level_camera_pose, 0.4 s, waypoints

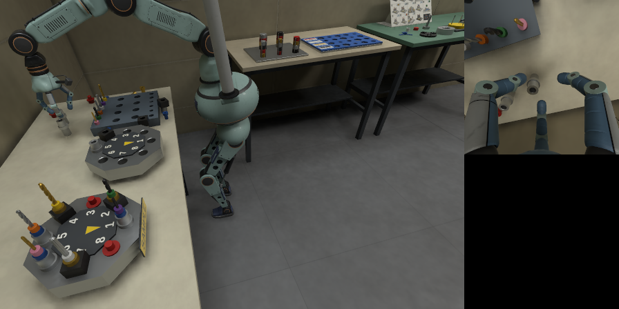R -703 446 860, 0 100 -2, -53 -2 -85, 59, tips 0 -36 147, 33 19 146, -33 19 147. Base. Camera 1437, -3 63 77, 100 5 0
R324612465500600498447498415059t500500500i500500500m500500500 B500500500

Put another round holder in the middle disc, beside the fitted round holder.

R313618470500600499446499416058
